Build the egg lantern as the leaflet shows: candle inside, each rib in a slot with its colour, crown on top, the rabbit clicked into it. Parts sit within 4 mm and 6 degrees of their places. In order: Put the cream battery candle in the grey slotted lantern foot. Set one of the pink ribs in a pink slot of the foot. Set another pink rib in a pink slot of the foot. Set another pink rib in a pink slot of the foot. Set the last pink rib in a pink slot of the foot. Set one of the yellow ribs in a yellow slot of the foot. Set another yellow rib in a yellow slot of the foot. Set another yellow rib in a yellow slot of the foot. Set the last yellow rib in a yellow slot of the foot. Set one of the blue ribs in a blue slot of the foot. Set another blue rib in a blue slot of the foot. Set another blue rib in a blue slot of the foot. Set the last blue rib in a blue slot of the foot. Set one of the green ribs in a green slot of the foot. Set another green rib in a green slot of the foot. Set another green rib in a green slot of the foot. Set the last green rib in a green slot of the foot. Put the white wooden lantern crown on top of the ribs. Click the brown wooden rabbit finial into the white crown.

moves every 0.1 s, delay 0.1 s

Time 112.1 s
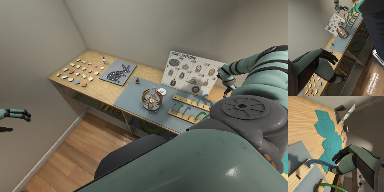C556 R642639337486590459592496461015t512525605i518553606m503553606e606547315 L376594281501600501429502429046t512490604i518431606m503431606e369554195 E475555

R499502497t500507499i500494499m500494499
R500500498t500507499i500494499m500494499
R500499499t500504500i500495500m500494500
Rt501504498i500499499m500499499
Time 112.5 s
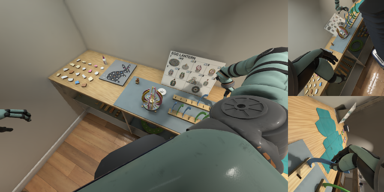C556 R642641336487590459592496461001t512532605i518546605m503546606e606548315 L376594281501600501429502429046t512490604i518431606m503431606e369554195 E475555

Rt501504498
hold
hold
hold
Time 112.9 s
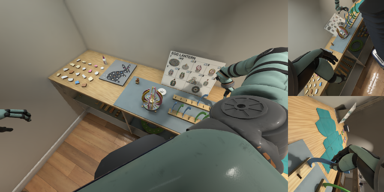C556 R642641336487590459592496461001t513533605i518547605m503546605e606548315 L376594281501600501429502429046t512490604i518431606m503431606e369554195 E475555

hold
R499498499
hold
hold
hold
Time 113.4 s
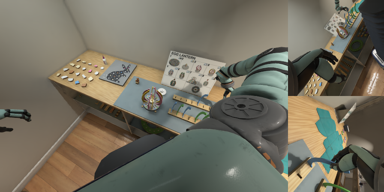C556 R641641336487590459592496461001t513533604i518547605m503547605e606548315 L376594281501600501429502429046t512490604i518431606m503431606e369554195 E475555

R500494498
R500488498
R500476499
R500463498
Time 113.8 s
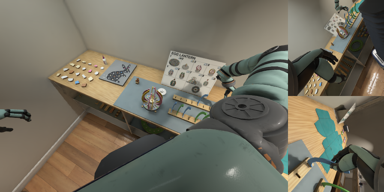C556 R641637336487590459592496461001t513533604i518547605m503547605e606546314 L376594281501600501429502429046t512490604i518431606m503431606e369554195 E475555

R498451495500498500500
R497443492500496500500
R496439489500493500500
R493440487499491501500
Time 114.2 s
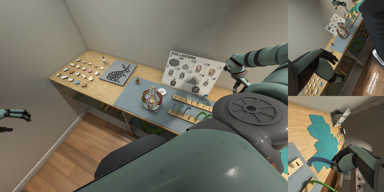C556 R641615334489591460594496465001t513533604i518547605m503547605e612532303 L376594281501600501429502429046t512490604i518431606m503431606e369554195 E475555

R487445489499490501500
R480453494499490500500
R465469504498491500500
R451485513498492500500
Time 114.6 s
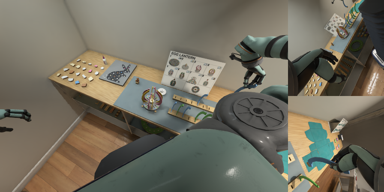C556 R633593332495591459598496480001t513533604i518547605m503546605e618524287 L376594281501600501429502429046t512490604i518431606m503431606e369554196 E475555

R443495518499492500500
R439498520499493500500
R439499520499493501500
R439499520499492501500
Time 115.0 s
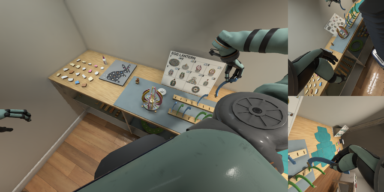C556 R608591339501591458600495492001t513533604i518547605m503546605e615525294 L376594281501600501429502429046t512490604i518431606m503431606e369554195 E475555

R439499519499492501500e474503541
R439499518500493501500e467498542
R439498518500493500500e462494540
R439498518500492500500e455489538
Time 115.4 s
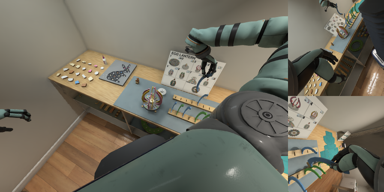C556 R581591348506590458600496504001t513533604i518547605m503546605e604526312 L376594281501600501429502429046t512490604i518431606m503431606e369554195 E475555

R440498519500492501500e450487534
R440498519500493501500e447490530
R440498519501492501500
R441499518501492501500
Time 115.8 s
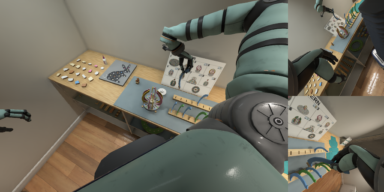C556 R555591357511590458599495516001t513533604i518547605m503546605e582521328 L376594281501600501429502429046t512490604i518431606m503431606e370554195 E475555

R442499518500493501500
R441499518500492501500
R440500519501492501500
R443502518501492501500
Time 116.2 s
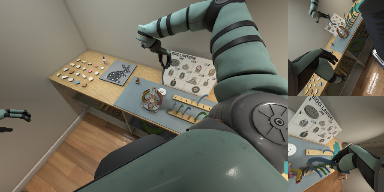C556 R528591366516590460596496528001t513533604i518547605m503546605e557523336 L376594281501600501429502429046t512490604i518431606m503431606e370554194 E475555

R453510514500493501500
R465522509500495501500
R482539503
R497551499e494543504
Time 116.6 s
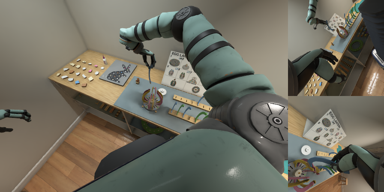C556 R509598372519590461593496536001t513533604i518547605m503546605e535530337 L376594281502600501429502429046t512490604i518431606m503431606e370554194 E475555

R504556497e498545503
R505556496
R504548496
R503539496
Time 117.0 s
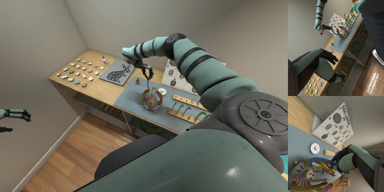C556 R508622370519590461593496536001t513533604i518547605m503546605e531548337 L376594281501600501429502429046t512490604i518431606m503431606e370554194 E475555

R502526497
R502514498t499503500i499498500
R503505498
hold
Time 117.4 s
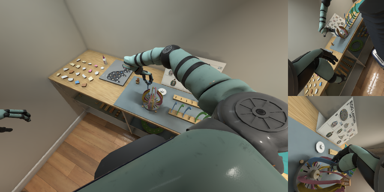C556 R509633370519590461593496536001t512533605i517547605m503546605e530557336 L376594281502600501429502429046t512490604i518431606m503431606e370554194 E475555

hold
hold
hold
hold
hold
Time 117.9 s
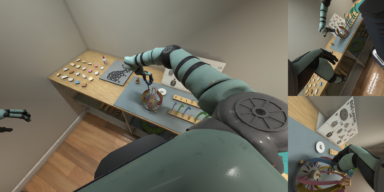C556 R509633370519590462593496536001t512533605i517547606m503547605e530557336 L376594281502600501429502429046t512490604i518431606m503431606e370554194 E475555

R502499499
hold
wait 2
R504500496501498502500
R506502493501497503500
